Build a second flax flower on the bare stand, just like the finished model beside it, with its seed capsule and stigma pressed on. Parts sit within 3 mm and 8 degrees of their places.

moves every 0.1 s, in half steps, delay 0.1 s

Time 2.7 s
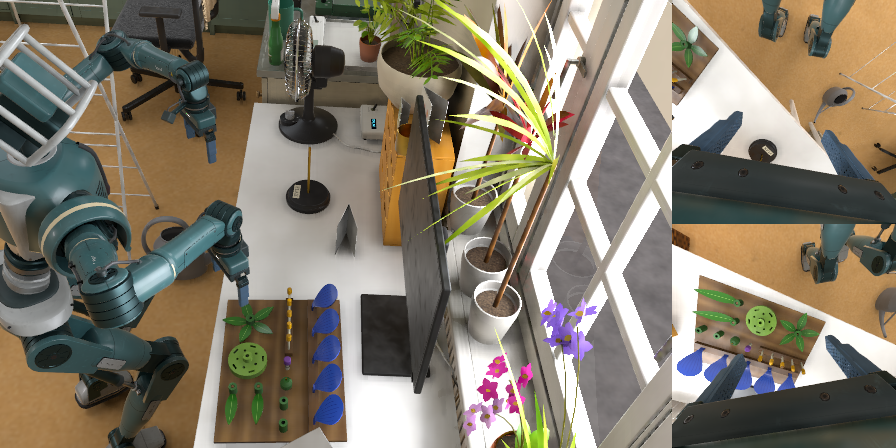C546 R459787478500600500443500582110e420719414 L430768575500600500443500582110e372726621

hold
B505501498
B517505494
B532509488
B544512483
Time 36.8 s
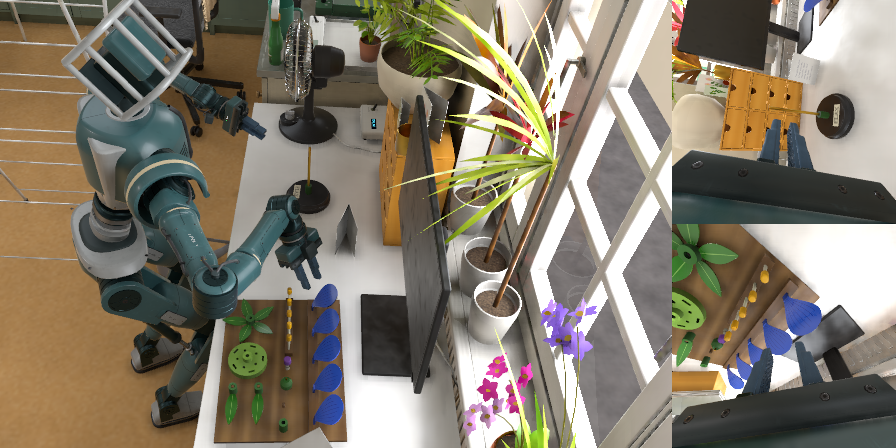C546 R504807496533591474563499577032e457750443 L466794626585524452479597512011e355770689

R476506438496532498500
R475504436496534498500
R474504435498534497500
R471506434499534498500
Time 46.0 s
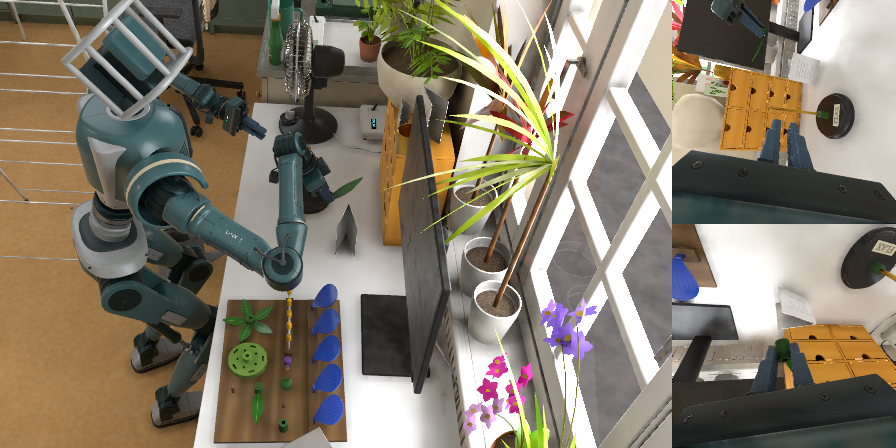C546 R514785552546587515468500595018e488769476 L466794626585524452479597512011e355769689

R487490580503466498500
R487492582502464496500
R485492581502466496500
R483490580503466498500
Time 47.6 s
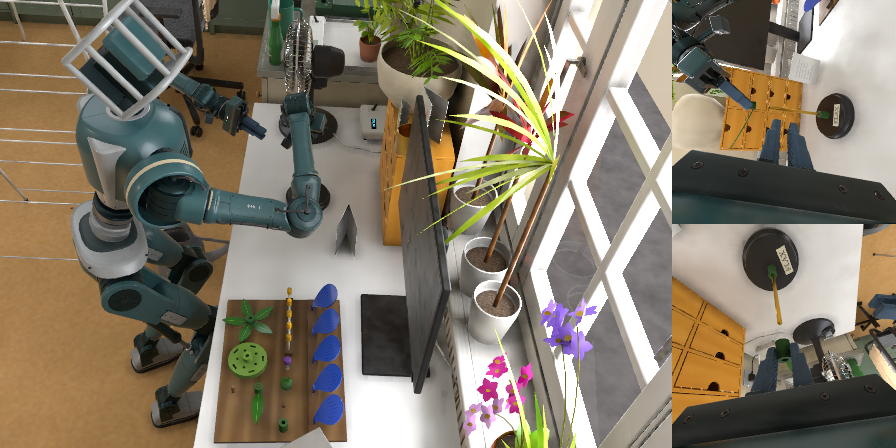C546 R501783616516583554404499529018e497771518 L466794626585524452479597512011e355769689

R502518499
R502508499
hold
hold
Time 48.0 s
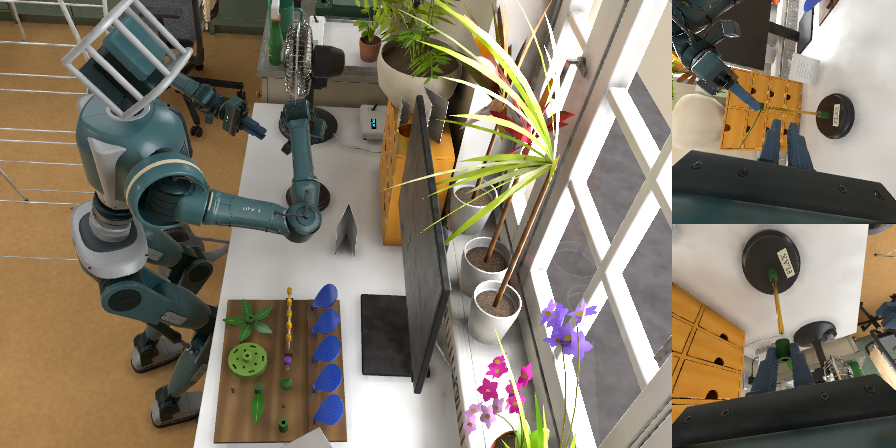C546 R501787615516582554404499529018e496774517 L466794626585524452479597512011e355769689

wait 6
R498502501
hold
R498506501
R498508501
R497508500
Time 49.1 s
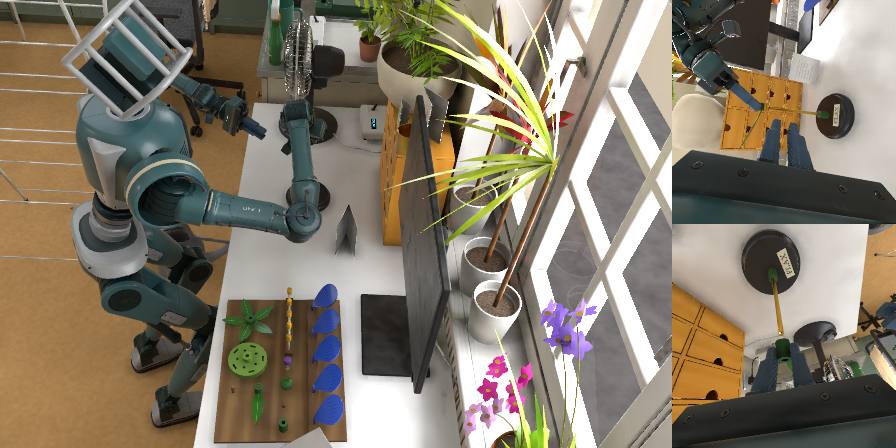C546 R501787616516582554404499529018e496774517 L466794626585524452479597512011e355769689

R497508500
R500506500
R503504500
hold
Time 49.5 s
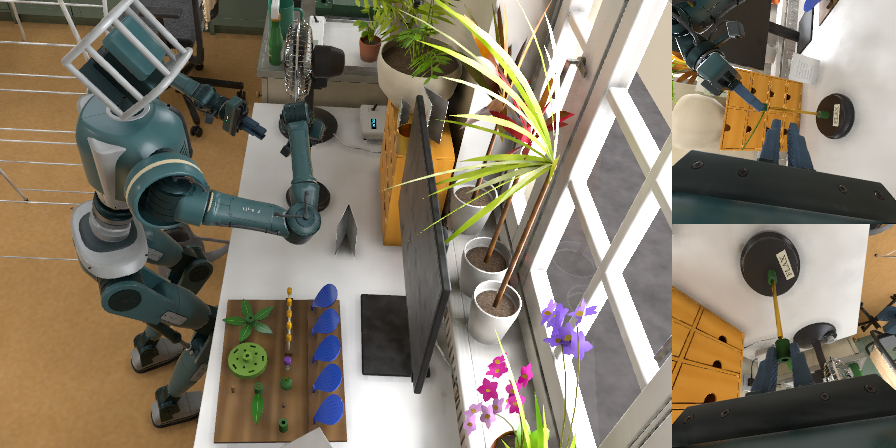C546 R500789616516582554404499529018e496775517 L466794626585524452479597512011e355769689

hold
hold
R499502498
R498504497
hold
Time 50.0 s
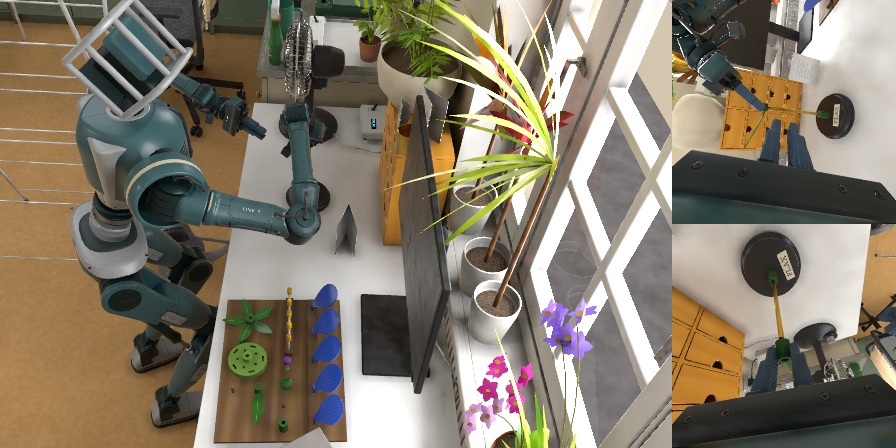C546 R500789615516582554404499529018e496775517 L466794626585524452479597512011e355769689

R500502500
R500502500
hold
hold
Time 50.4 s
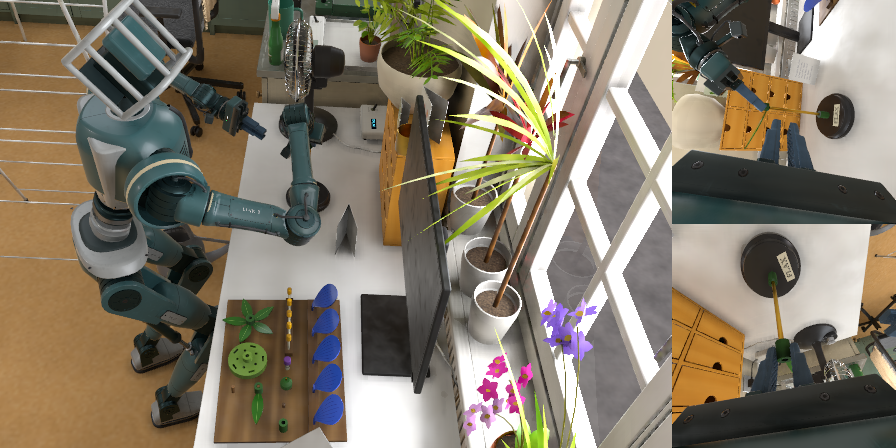C546 R500790615516582554404499529018e496775516 L466794626585524452479597512011e355769689

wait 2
R501498502
hold
R500500500
R500502500
R500504500
hold
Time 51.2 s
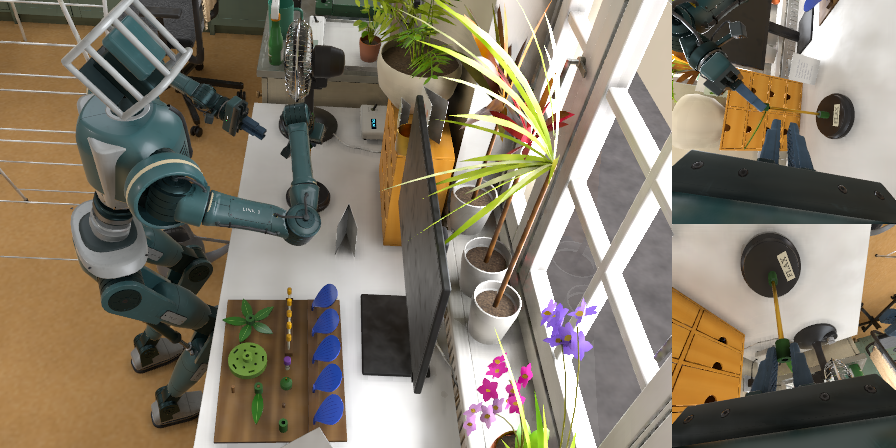C546 R500790615516582554404499529018e496775516 L466794626585524452479597512011e355769689

R500502500
R500502500
R500504500
R501506502
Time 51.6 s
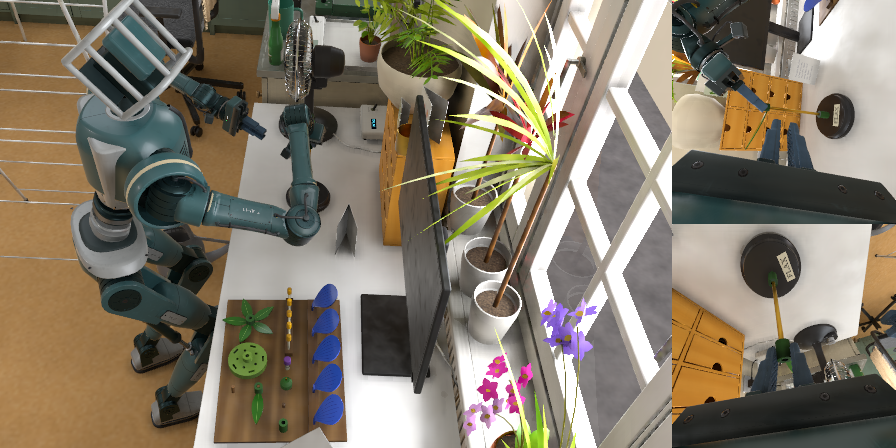C546 R500790615516582554404499529018e496776516 L466794626585524452479597512011e355769689

R500506500
R500506500
R499508498
R499510498
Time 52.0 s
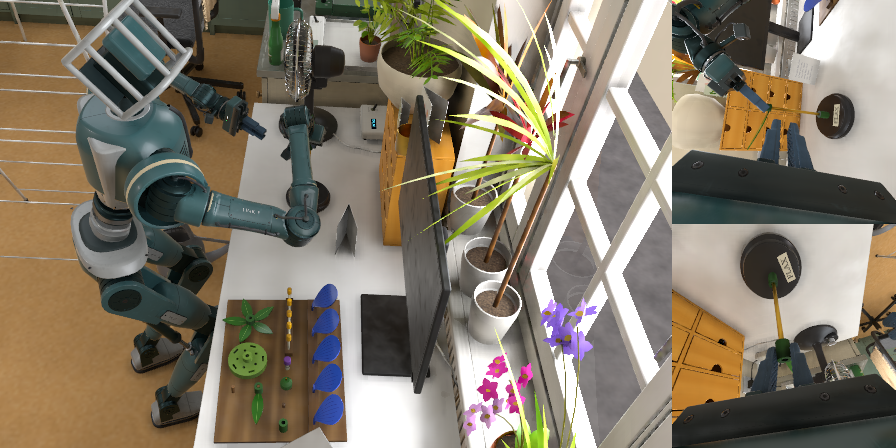C546 R500792616516582554404499529018e496776516 L466794626585524452479597512011e355769689

R499508498
R499506498
hold
hold
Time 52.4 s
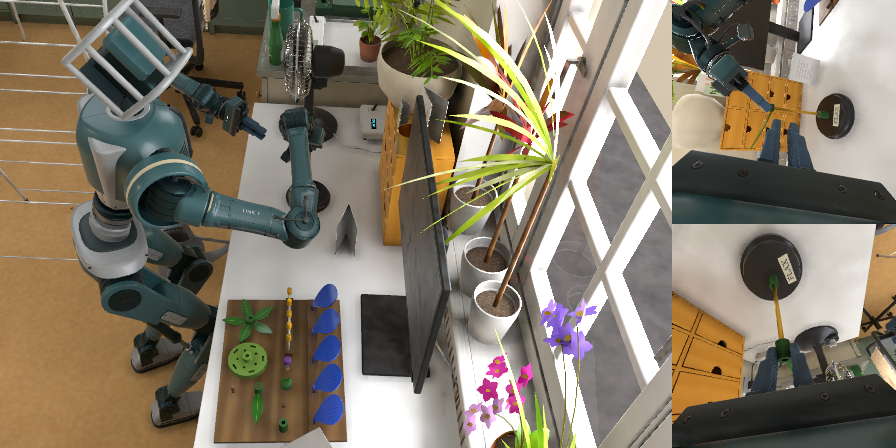C546 R500793615516582555404500529018e496777515 L466794626585524452479597512011e355769689

hold
R499504498
R500508500
R500514500
R500518500
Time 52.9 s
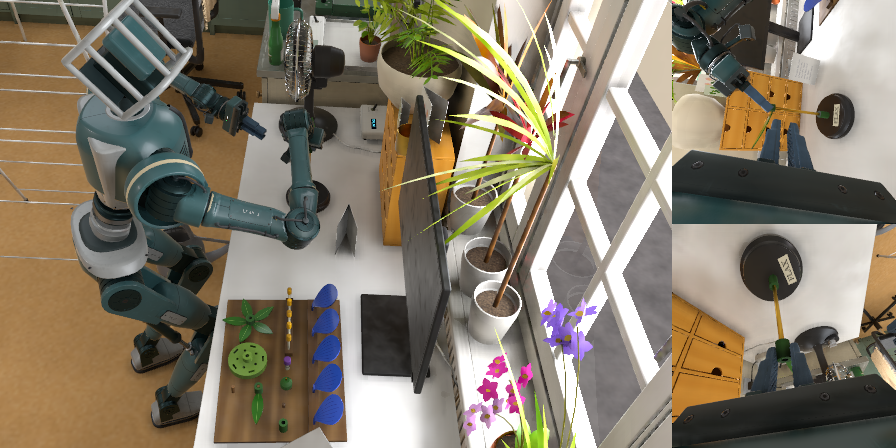C546 R500794615516582555404499529018e495778515 L466794626585524452479597512011e355769689

R500524497
R502530499
R502536499
R502538499
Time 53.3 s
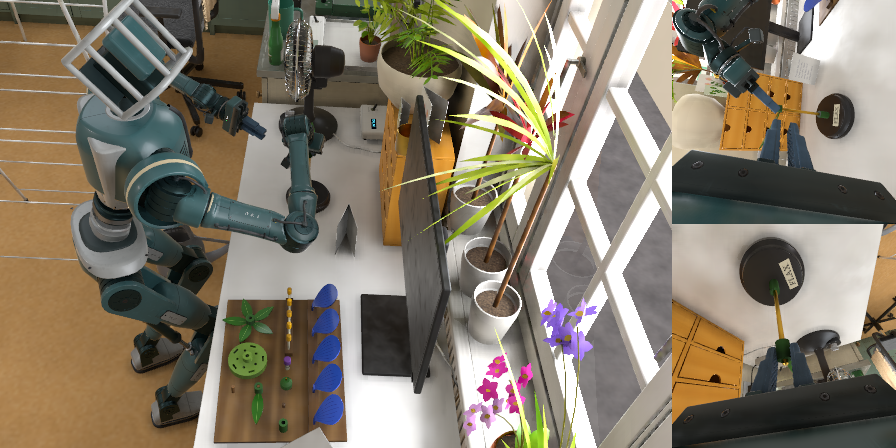C546 R501799615516582554404499529018e495780514 L466794626585524452479597512011e355769689

R502540499
R500540497e491524494
R500538497
R499536498
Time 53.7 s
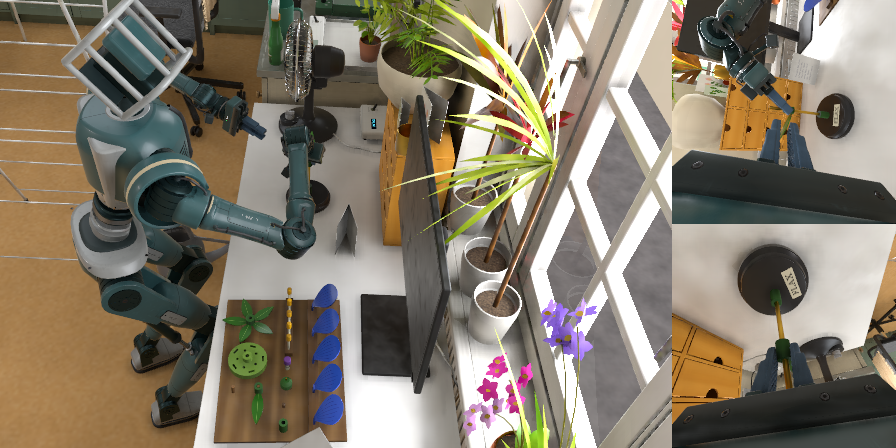C546 R501807615516582555404499529018e493784512 L466794626585524452479597512011e355770689

R499536498
R500536497
R499540496
R498540497
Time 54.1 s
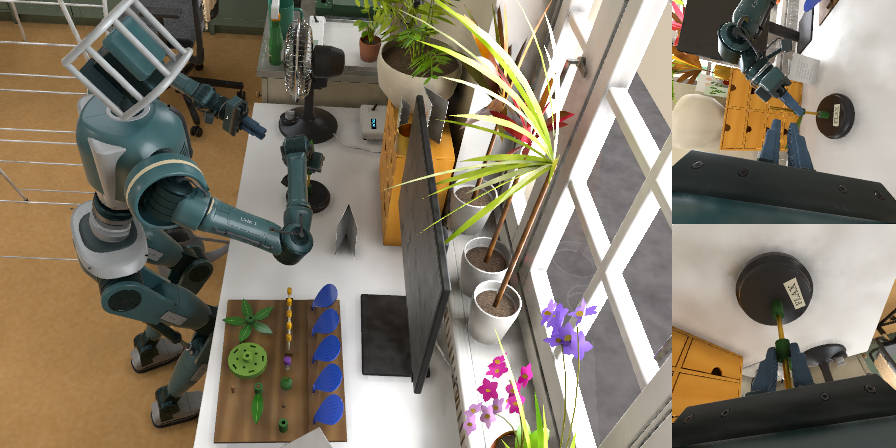C546 R500816615516582555404499529018e491788511 L466794626585524452479597512011e355770689

R499538498
R499532498
R498524501
R500520500
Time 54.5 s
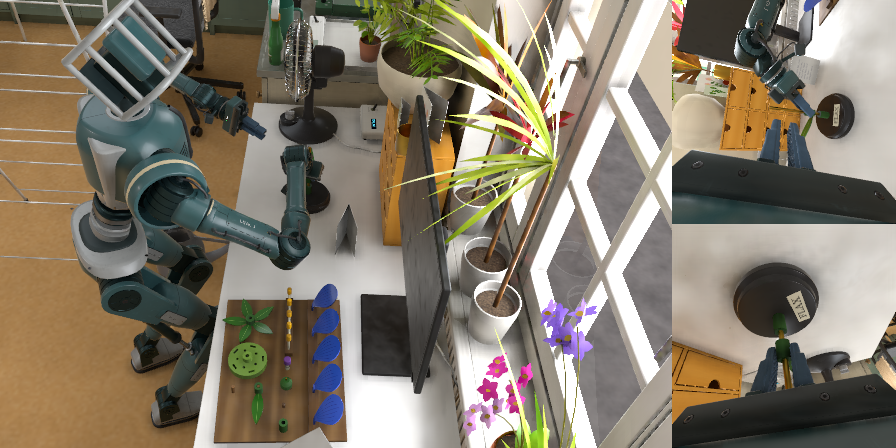C546 R500824615516582555404499529018e490791510 L466794626585524452479597512011e355770689

R500512500
R498508501
hold
hold
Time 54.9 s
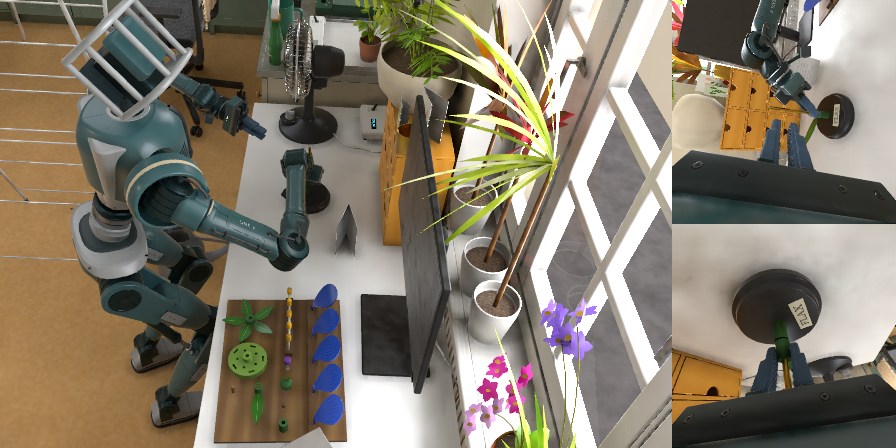C546 R500827615516582554404499529018e489792510 L466794626585524452479597512011e355770689

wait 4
R498498501
hold
hold
hold
R498500501
R498502501
R500504500
R500506500
R500508500
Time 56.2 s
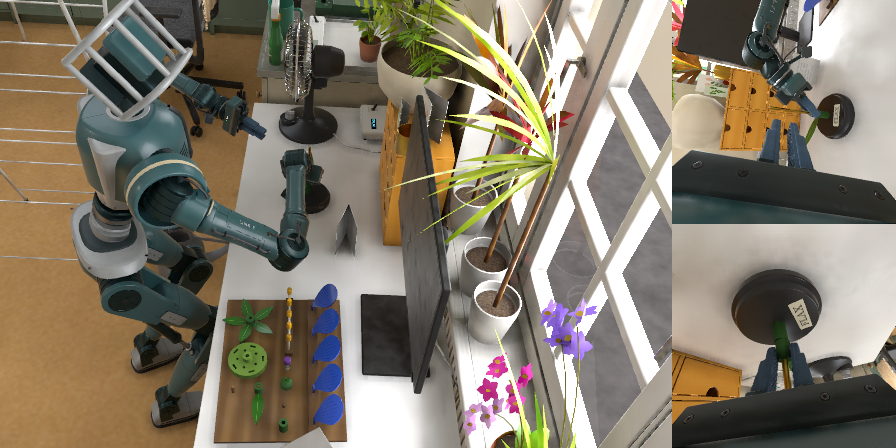C546 R500827615516582555404499529018e489792511 L466794626585524452479597512011e355770689

R500500500
hold
hold
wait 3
R500500500500500500514
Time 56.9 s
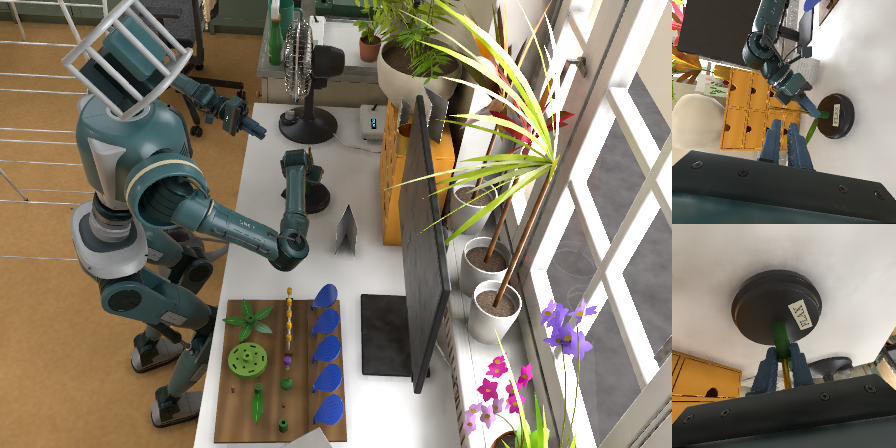C546 R500827615516582554404499529018e489792511 L466794626585524452479597512011e355770689

hold
hold
hold
hold
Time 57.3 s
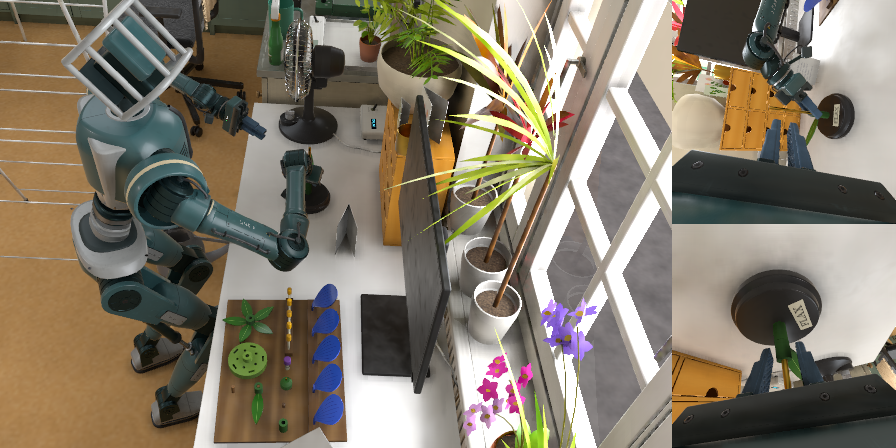C546 R500827615516582554404499529032e489792511 L466794626585524452479597512011e355770689

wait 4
R500502500
hold
hold
hold
R499494496
R498488491
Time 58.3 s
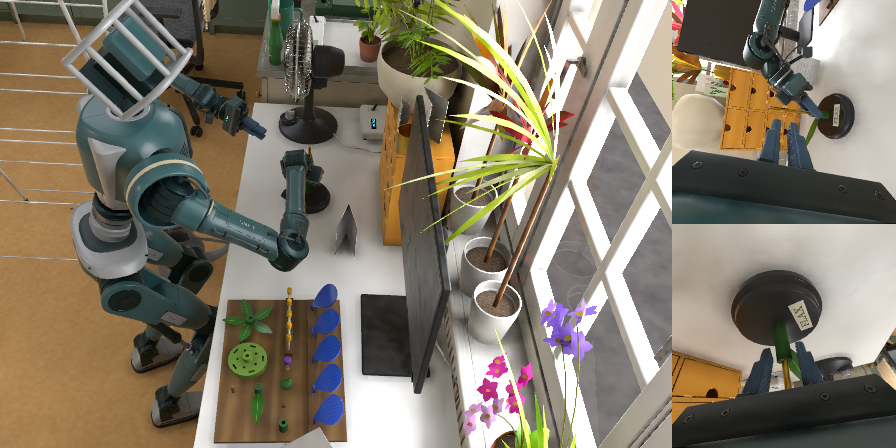C546 R500828615516582554404499529032e489792510 L466794626585524452479597512011e355770689

R496480485
R497472480
R495458474
R492450466
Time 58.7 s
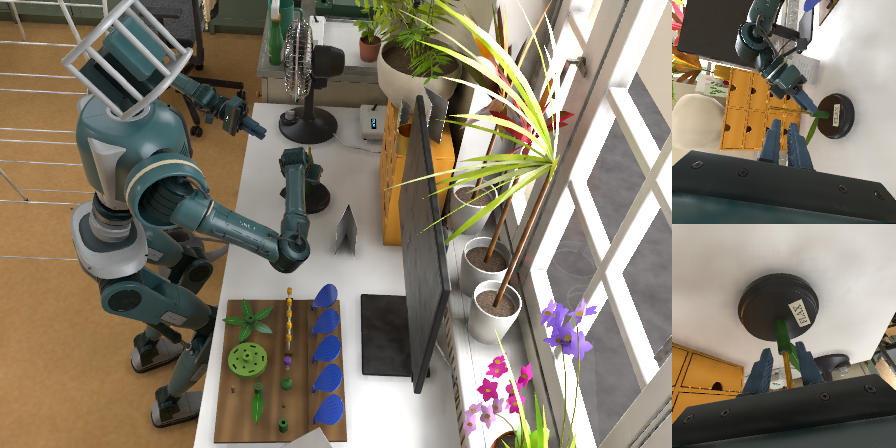C546 R500822612516582554404500529032e490790508 L466794626585524452479597512011e355770689

R491442454498502501500
R491440442498508501500
R501448427496518501500
R511460417494526502500
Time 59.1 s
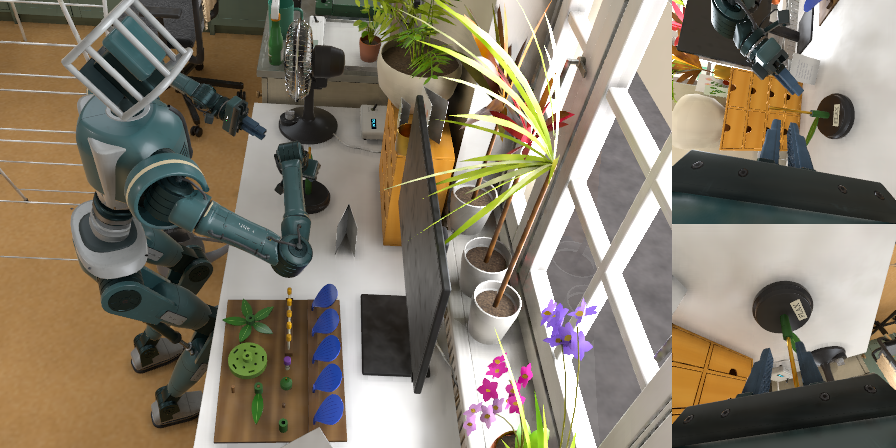C546 R498811602517583554405499531032e491785500 L466794626585524452479597512011e355770689

R518476417495530504500
R522490416494534505500
R525496416492536503500
R526496421492534503500
